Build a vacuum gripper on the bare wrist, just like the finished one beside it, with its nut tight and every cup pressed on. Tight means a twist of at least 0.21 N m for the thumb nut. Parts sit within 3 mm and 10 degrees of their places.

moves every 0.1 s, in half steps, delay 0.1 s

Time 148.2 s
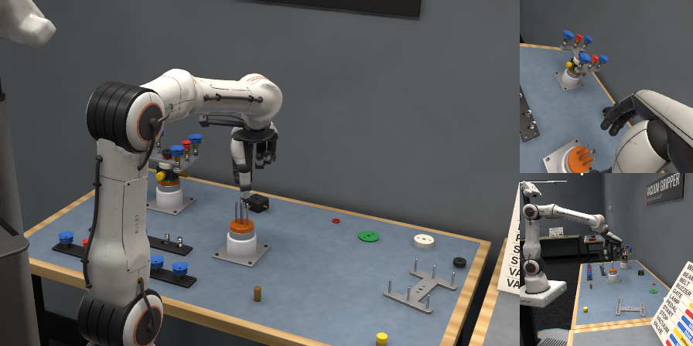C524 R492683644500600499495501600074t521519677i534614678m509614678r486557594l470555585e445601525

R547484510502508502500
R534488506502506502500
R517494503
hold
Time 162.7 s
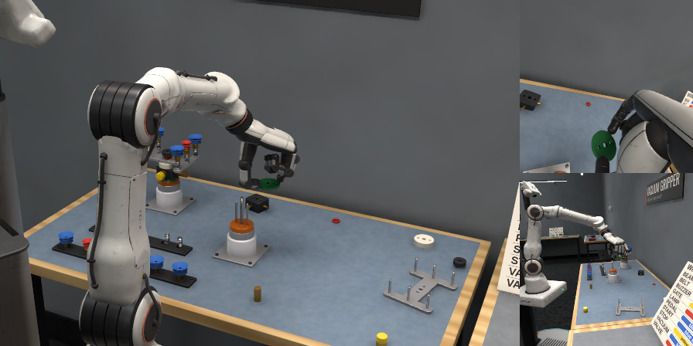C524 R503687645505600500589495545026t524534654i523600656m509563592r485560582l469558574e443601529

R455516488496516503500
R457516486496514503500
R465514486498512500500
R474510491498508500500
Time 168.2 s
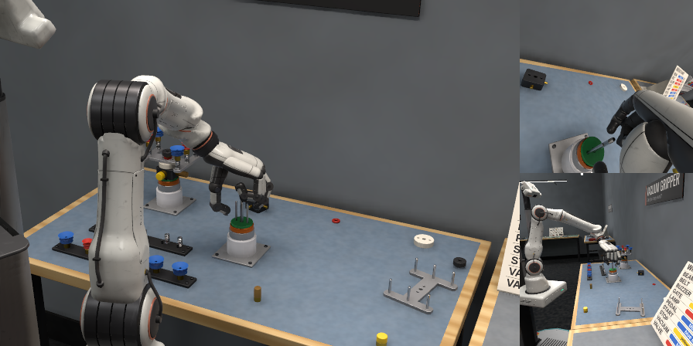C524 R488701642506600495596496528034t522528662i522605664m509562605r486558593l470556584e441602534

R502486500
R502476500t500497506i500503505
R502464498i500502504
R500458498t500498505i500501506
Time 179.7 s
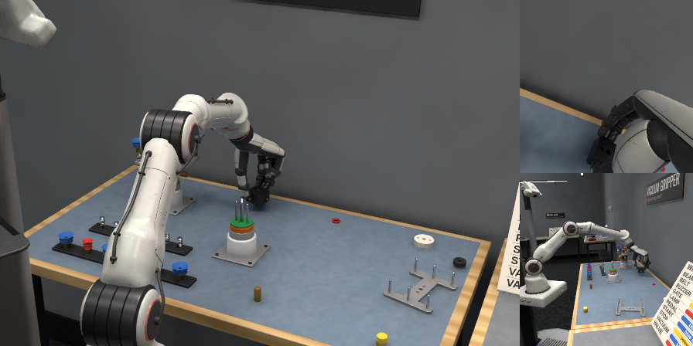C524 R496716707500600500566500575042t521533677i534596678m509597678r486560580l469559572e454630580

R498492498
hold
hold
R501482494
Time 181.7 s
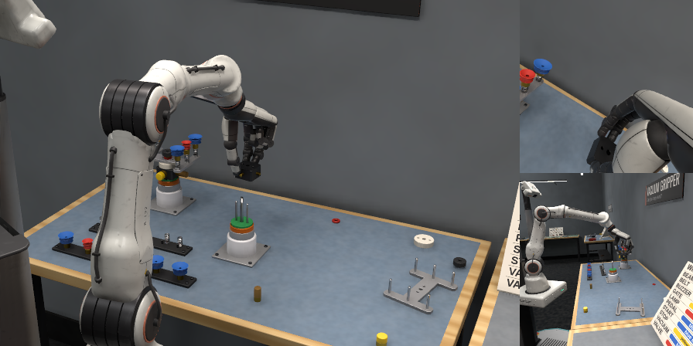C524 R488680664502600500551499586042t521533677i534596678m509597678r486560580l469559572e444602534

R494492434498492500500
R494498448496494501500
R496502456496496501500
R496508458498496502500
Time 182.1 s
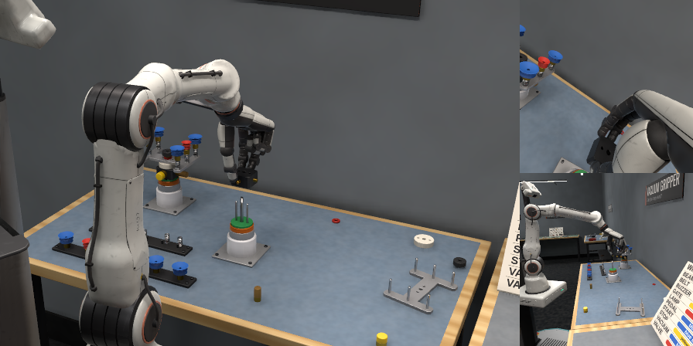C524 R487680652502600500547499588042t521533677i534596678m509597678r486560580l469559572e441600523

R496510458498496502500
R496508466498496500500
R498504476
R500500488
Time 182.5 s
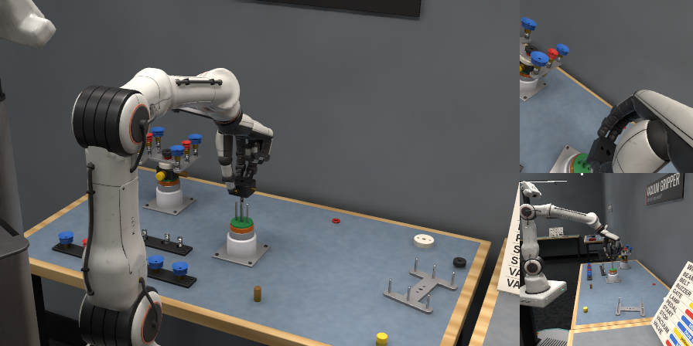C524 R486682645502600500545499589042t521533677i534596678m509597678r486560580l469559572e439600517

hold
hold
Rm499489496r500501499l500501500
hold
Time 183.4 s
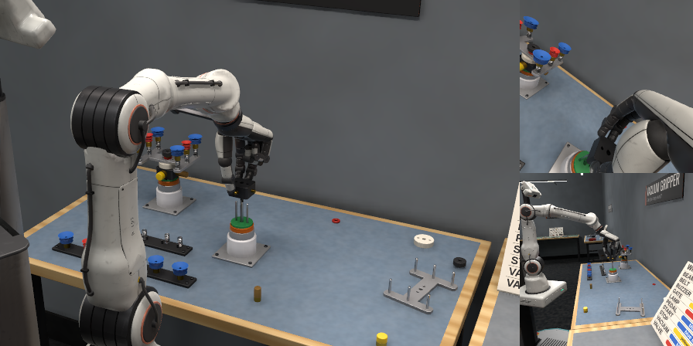C524 R486683645502600499544500590042t521533677i534596678m509596678r486561579l469560572e439600518

R500504500
R502502498
hold
R500500498
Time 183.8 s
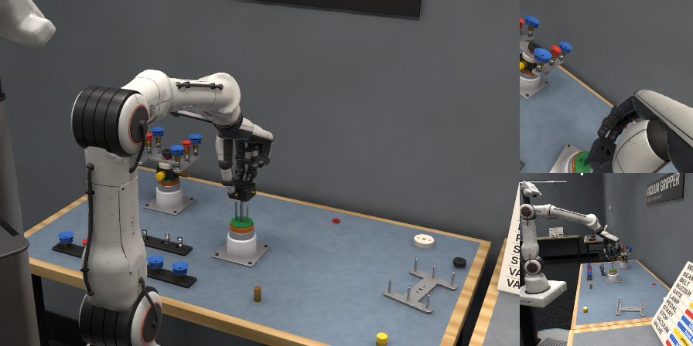C524 R486684645502600500544499590042t521533677i534596678m509596678r486561579l469560572e439600518

R500498498
hold
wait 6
R502500498500500498500
hold
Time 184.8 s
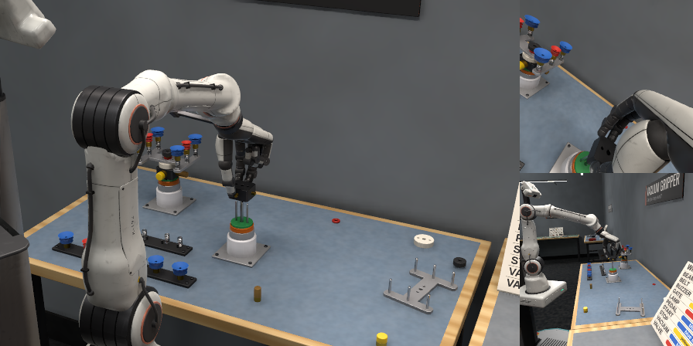C524 R486684645502600500544499590042t521533677i534596678m509596678r486561579l469560572e439600518

R499502496
R499504496498498500500
R499508496
R500510498500500500500
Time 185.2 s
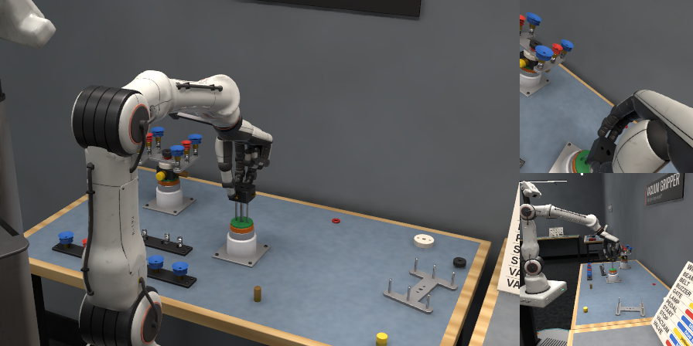C524 R486686645503600499543500590042t521533677i534596678m509596678r486561579l469560572e440600518

R500510498
R502508498
R502508498
R500508498
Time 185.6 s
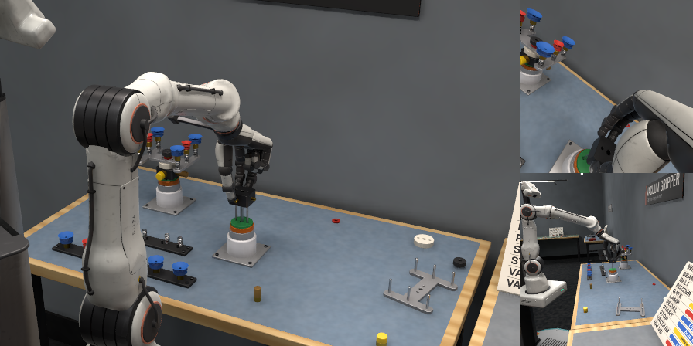C524 R486688645503600499543500590042t521533677i534596678m509596678r486561579l469560572e440600519

R500508498
R502508500
R502506498
hold
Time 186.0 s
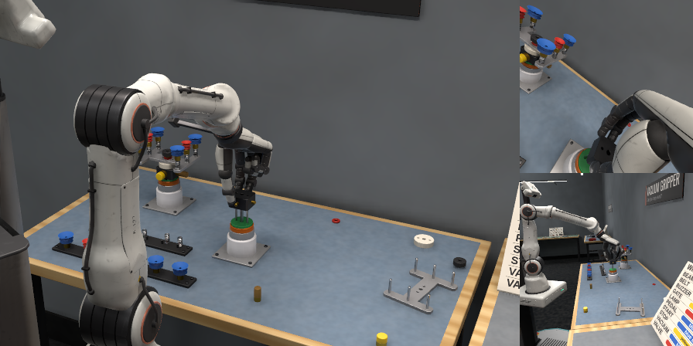C524 R486690645502600499543500590042t521533677i534596678m509596678r486561579l469560572e440600520

hold
R502498498
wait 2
R502502498
R502506498
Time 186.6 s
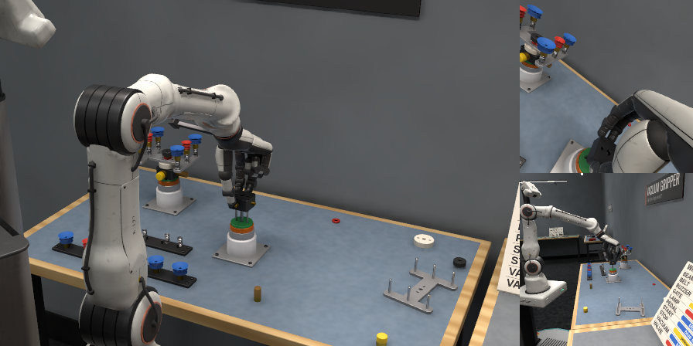C524 R486691645503600499543500590042t521533677i534596678m509596678r486561579l469560572e440600520

R502510498
R502512498
R499514496
R499516496
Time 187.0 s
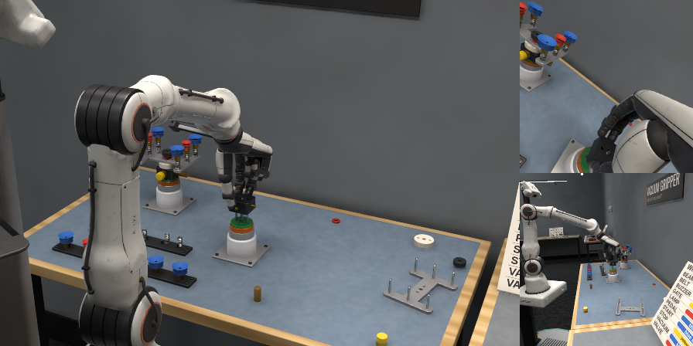C524 R486693645502600499543500590042t522533677i534596678m509596678r486561579l469560572e440600520

R499516496
R501516496
R501516496t501523495m500489495
R503516495
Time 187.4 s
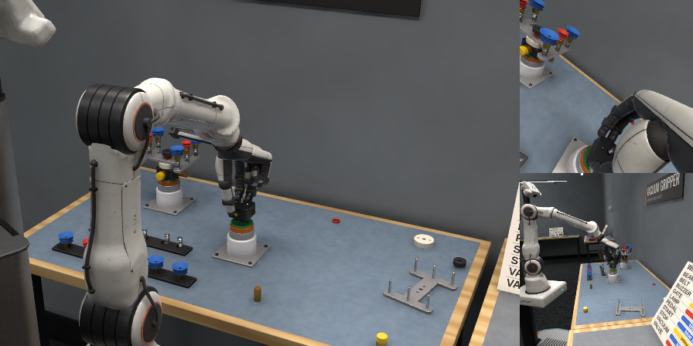C524 R486697645503600499543500590042t521533677i534596678m509596678r486561579l469560572e441600521

R503514495
R501508496
R501504496
hold
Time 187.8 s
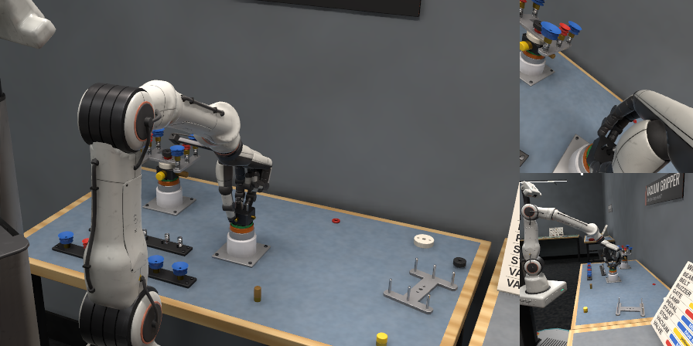C524 R486700645502600499543500590042t522533677i534596678m509596677r486561579l469560572e441600522

hold
hold
R502500498
R502502498t500517496i499490497m499492497
Rt500506499i500497499m500497499
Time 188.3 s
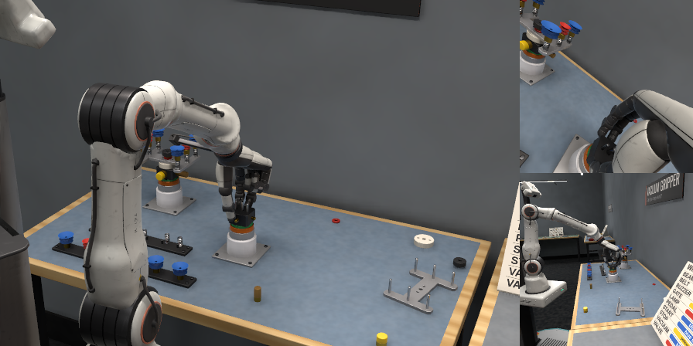C524 R486701645502600499543500590039t521534676i534594678m509595677r486561579l468560572e441600522

Rt500498500i500502500m500502500
Rt500495501i500505501m500504501r500499501
Ri500505501m500504501
Rt500496500i500504500m500504500
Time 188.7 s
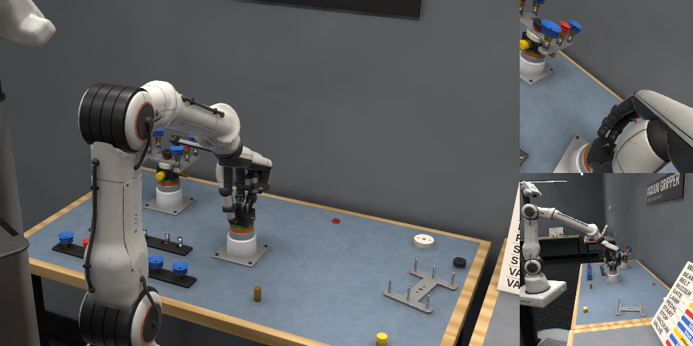C524 R486701645503600499543500590046t522531677i534598679m509598677r486560580l469560572e441600522

Rt500493500i500509500m500508501r500498506l501497503
Rt500489500i500513500m500512501r500499505l500498504
Rt500489500i500513500m500512501r500498510l500497508
Rt500494500m500508500l500499504
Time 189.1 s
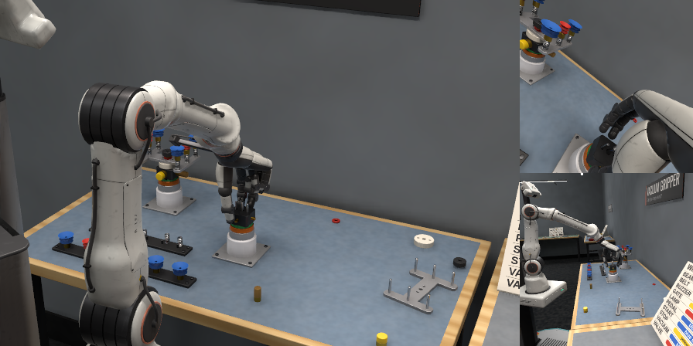C524 R486701645503600499543500590069t521521677i534611679m509610678r486558586l469557577e441600522

Rr500499507l501499506
Rl501499505
Rr500500502
Rr500500501
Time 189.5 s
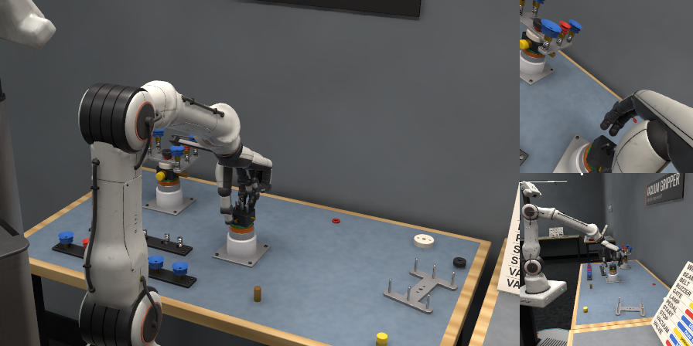C524 R486701645503600499543500590074t521518677i534614678m509614678r486557593l470555584e441600522

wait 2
R500488498
R500476498
R500462498
R502454498
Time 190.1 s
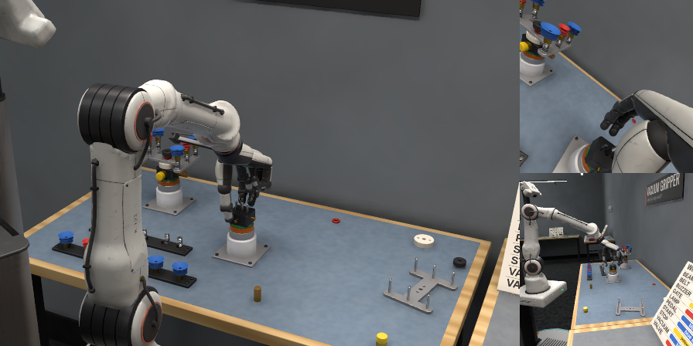C524 R486698645503600499543500590074t521518677i534614678m509614678r486557594l470555584e441600521

R503450493
R505454485
R513454469
R516456456
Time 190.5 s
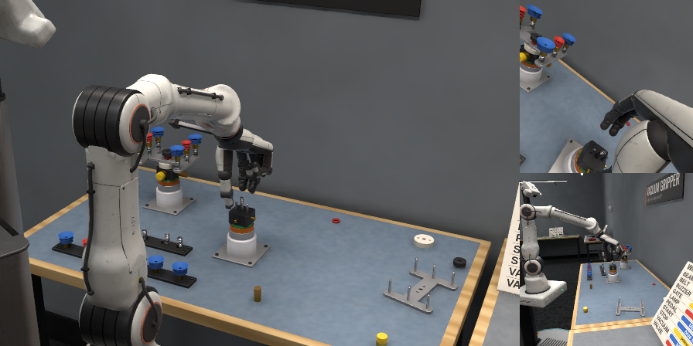C524 R487688643503600499543499590074t521518677i534614678m509614678r486557594l470555584e439600516

R515466459
R508480468
R505490481
hold
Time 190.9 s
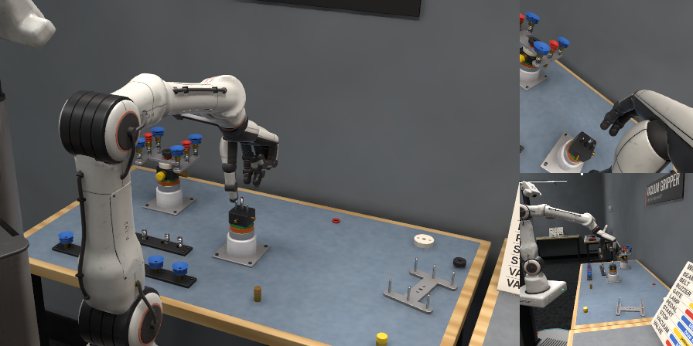C524 R489681635503600500543499590074t521518677i534614678m509614678r486557594l470555584e436600510

hold
hold
hold
hold
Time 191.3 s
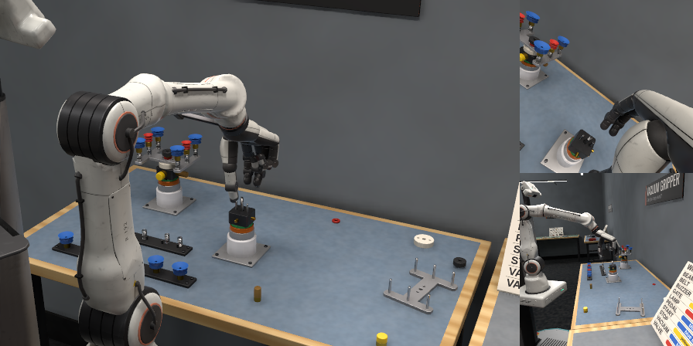C524 R489681635503600499543500590074t521518677i534614678m509614678r486557594l470555584e436600510

R502500500
hold
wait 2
Rt500499500i499502500m500499499
Rt500492501i497510501m499484493
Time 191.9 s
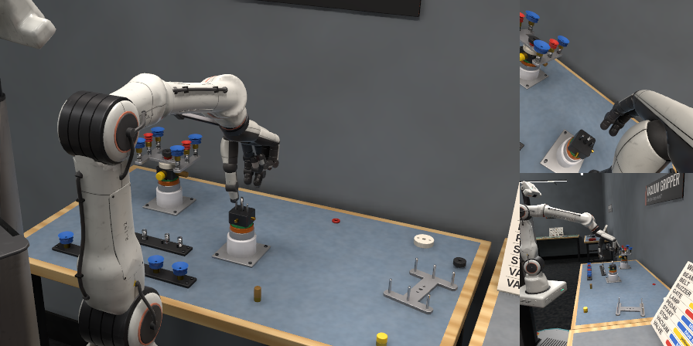C524 R490682635503600499543500590075t521518677i534615678m509614678r486557594l470555584e436600510

Rt500480501i493517501m498463473
Rt500474500i492527499m499454447
Rt501480499i492523497m501469441
Rt500485497i494514497m502487460
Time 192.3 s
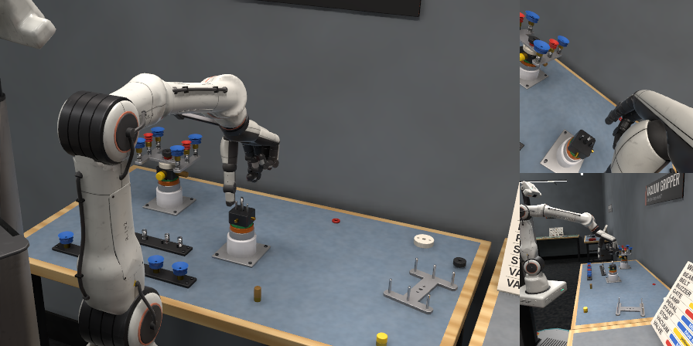C524 R490681635503600499543500590091t521492677i525644678m508564624r486557594l470555584e436600510

hold
Rm500499494
hold
hold
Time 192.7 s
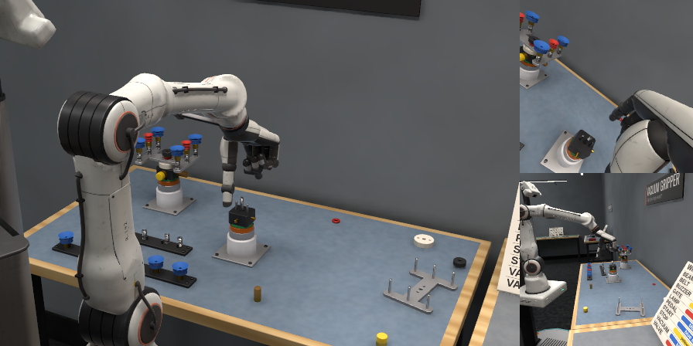C524 R490682635503600499543500590100t521484675i521648676m508562605r486557594l470555584e436600510

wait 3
R500502488497504496500t500504501i500497501
R502506477495506493500t500503501i500490502
R506510466492510489500t500507501i500490502
R509514460490514488500t500510501i500491501
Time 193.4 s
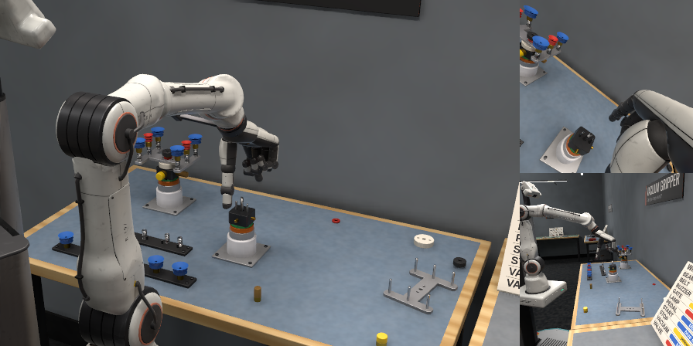C524 R490682632506600496546500589093t521487676i522641678m508562605r486557594l470555584e435600508

R508514458489514486500t500513500i500495500
R508516458489514486500t500511500i500493500
R509518460489514486500t500511500i500490500
R509518462487514484500t500502500i500497500
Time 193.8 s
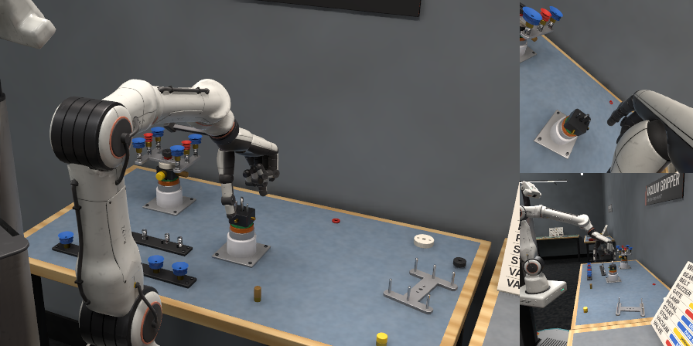C524 R492686622515598488556501583073t522502677i522632678m508562605r486557594l470555584e435601504

R509518460487514484500t500509501i500491501m500500498r500500498l500500498
R509516460487514486500t500503500i500497500m501500500r500500501l500500501
R507518460487514486500t500508500i500492500m500500501r500500501l500500501
R507520464487516484500t500508499i500492499r500500501
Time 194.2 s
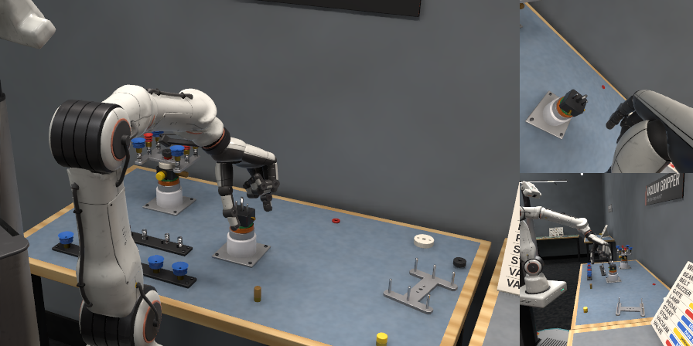C524 R495690614523595478564502576062t522509677i522623679m509562605r486557593l470555584e435601503

R507524464487516484500t500509500i500490500
R506528464487514486500t500510500i500489500
R505534462487512486500t500510500i500488500
R506536464488510488500t500509500i500488500
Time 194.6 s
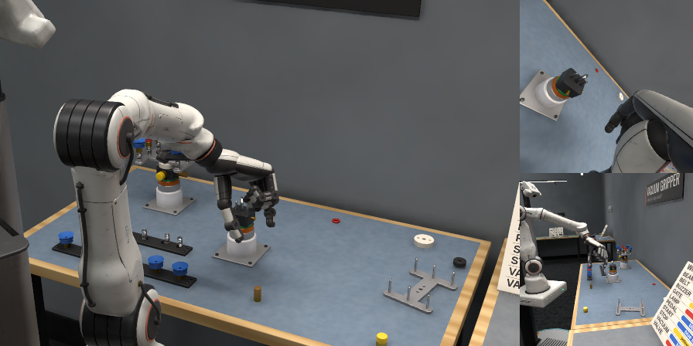C524 R496695605530590467573500569044t522521677i522610678m508562606r486557594l470555585e436600505

R506542468488510490500t500509500i500494500
R505546473488508490500t500509500i500494500
R503548475488508492500t500502499i500495499l500500499
R503546475490508492500t501508498i501487497m500500497r500501497l500501497
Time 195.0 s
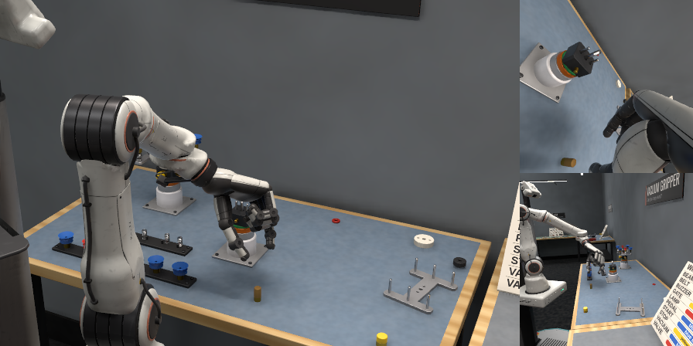C524 R497704598535584458577500564028t522532677i522601678m508562605r486557594l470555585e438600511

R504546477490508492500t499502500i499498500m501500500r499500500l499500500
R502546479490506492500t500506499i500496499m500500499r500500499l500500499
R501538486491504494500t500498501i499504501m500500502r500500502l500499502
R500526490493504495500t500502500i500498500m500500501r501500500l501500501
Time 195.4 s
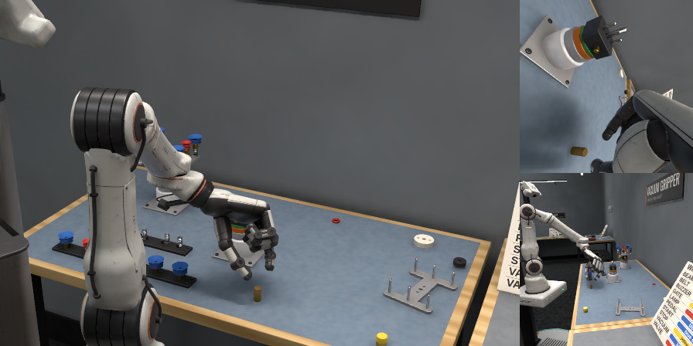C524 R498714593537578450581500559020t522537676i522595677m509561604r486557593l470556583e439600521

R501512494t501508499i501492499m500500497r500500497l500501498
Rt500499500i500502500m500500501r500500501l500500501
Ri499505501r500500501l500500501
Rt499494501r500500502
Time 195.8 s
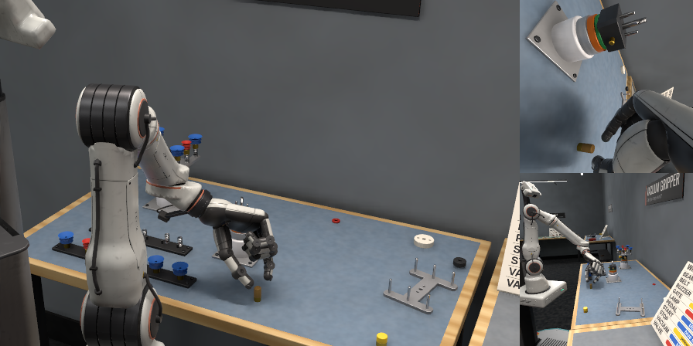C524 R498716593538577448581500558014t522541675i523591677m509561603r486557592l470556583e439600523

R500500498
R500504498t500505500i500495499m500500499r500500499l500500499
R502510498t500503500i500497500m500501500r500500501l500499500
R502516498i500498500r500500501l500499500
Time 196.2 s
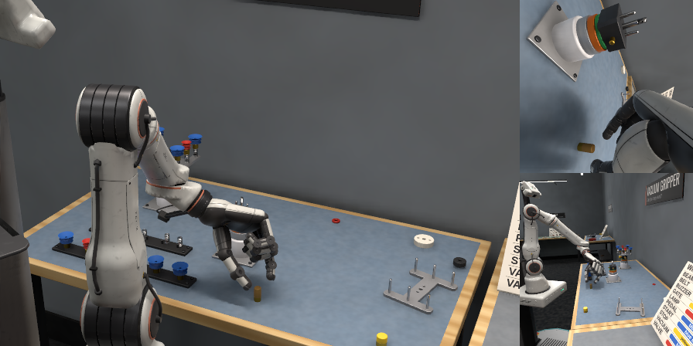C524 R498717592537577448581500558020t521537676i522596678m509561605r486557593l470556584e439600523

R499518496t501507499i501492499m500500497r500500497l500501498
R499518496t500503500i500497500m499500500r500500499l500501500
R499516496t500506499i500494499m500500499r500500499l500500499
R502514498t499498501i499502501m500500502r500500502l500499501
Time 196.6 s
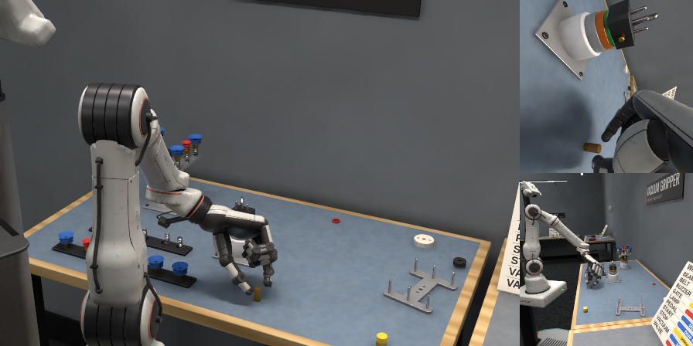C524 R498721592537577448581500558013t522542676i522591678m509562604r486557592l470556584e440601526

R502512498t500503499i500496499m500500501r500500501
R500510500t499498501i499502501r500500501
R500508500i499501500
hold
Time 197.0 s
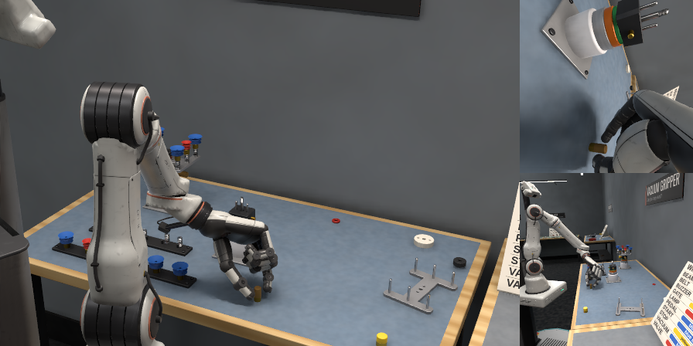C524 R498724592538577448581500558012t521543676i522591678m509561605r486557593l470555584e440601528

Rt500499500
R500498498
hold
Rt500503500i500498500
Rt500505500i500496500
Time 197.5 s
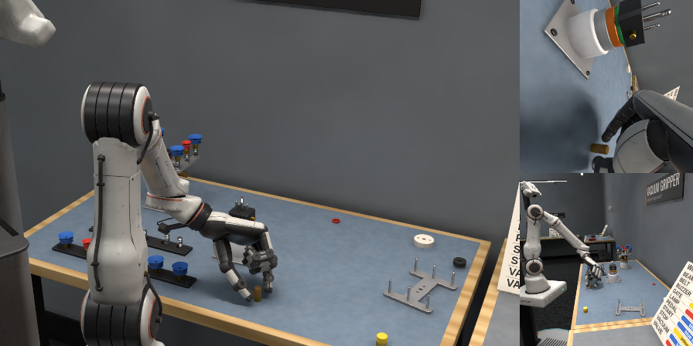C524 R498724592537577448581500558014t521541677i522591678m509562605r486557594l470555584e440601528

Rt500505500i500496500
Rt500505500i500495500
Rt500504500i500495500
Rt500504500i501495500
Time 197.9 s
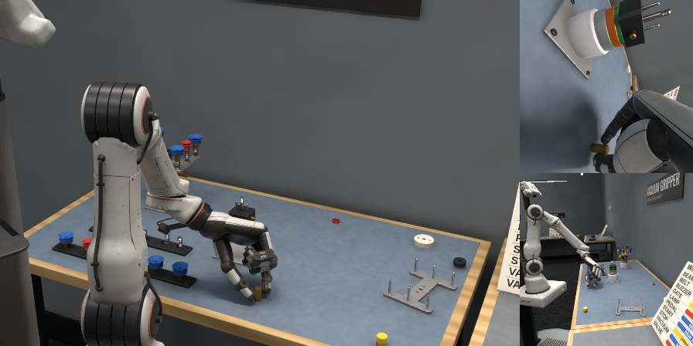C524 R498724592537577448581500558004t521548677i522585678m509562605r486557594l470555584e440601528

Rt500504500i501495500
Rt500500499i500499500
Rt501507498i501493498m500500499r500500499l500501499
Rt501514495i502486495m500500495r500500496l501501497
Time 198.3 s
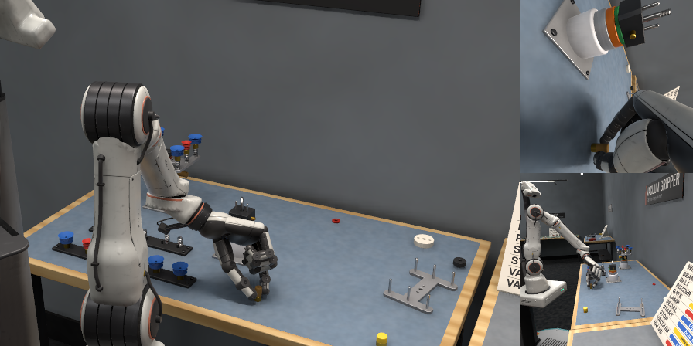C524 R498724592537577448581500558002t521549676i523583678m509562605r486557593l470555584e440601528

Rt502520494i503481493l501501496
Rm500500495r500500496l501501496
Rm500500496r500500496l501501496
Rm500500496r500500496
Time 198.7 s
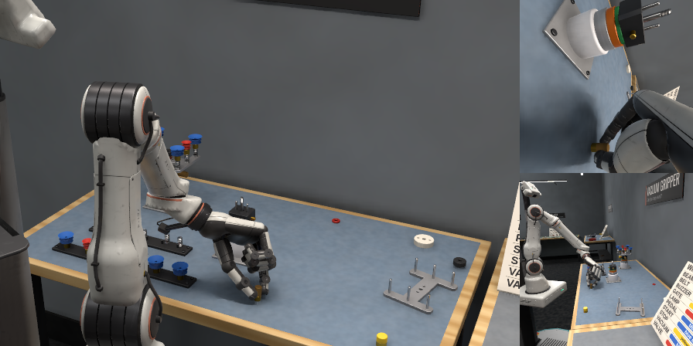C524 R498724592537577448581500558000t522551676i523582678m509562599r486557588l470557579e440601528

Rm500500496r500501496l500501497
Rm500500496r500501496l500500497
Rm500500496r500501496l500501497
Rm500500496r499501496l500501497
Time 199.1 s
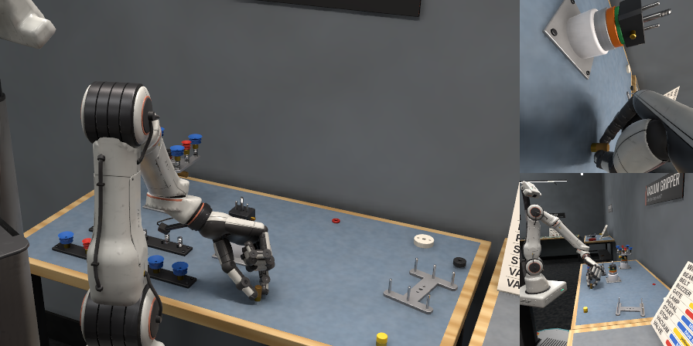C524 R498724592537577448581500558000t521551676i523582678m509562594r486558583l470558575e440601528

Rm500500496
Rm500501497r499502498l499501498
R500496498
R500492500
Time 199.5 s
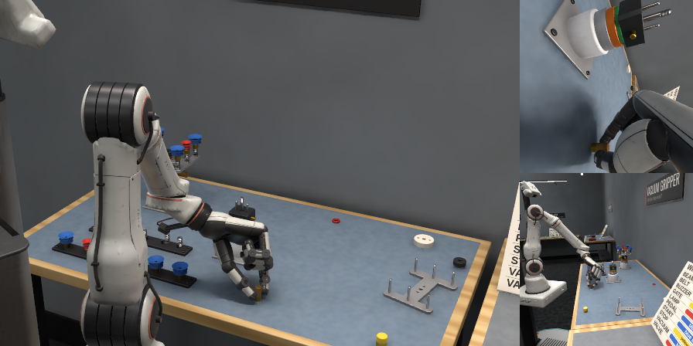C524 R498724592537577448581500558000t521551676i523582678m509563590r485560580l469559572e440601528

R500486500m500501499r500502499
R502480500500500502500
R504470499507498507500
R506458499513496514500
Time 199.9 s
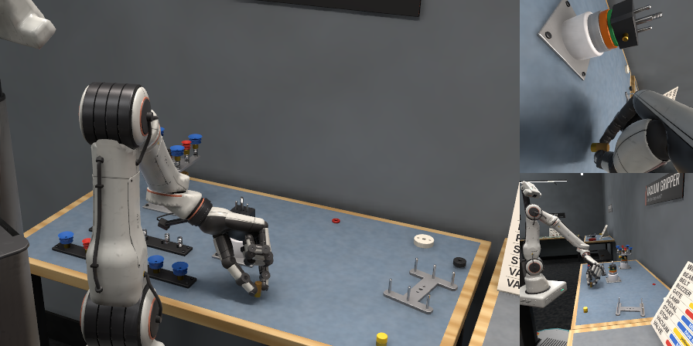C524 R498721593537577449581500558001t521551676i523582678m509564589r486561579l468559572e440601526

R506452497518496521500
R507448503521494525500
R508452509523494526500
R511458516523494526500
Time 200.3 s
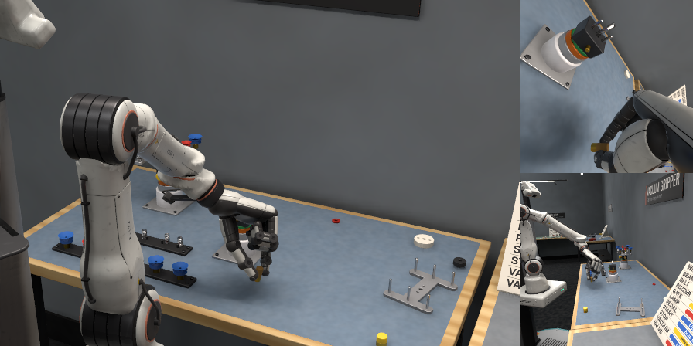C524 R499710594523590463578505563001t521551676i523582678m509565589r486561579l468559572e436600506

R514468522525494526500
R517478523525494526500
R519486525525492524500
R519492527525492524500
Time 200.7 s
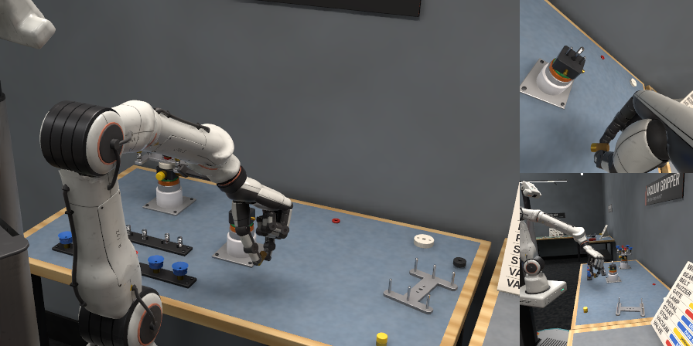C524 R501706601506598481573509568001t521551676i523582678m509565589r486561579l468559572e431601502

R518494531525494526500
R516494534523494526500
R516496532523494524500
R518496531525494524500
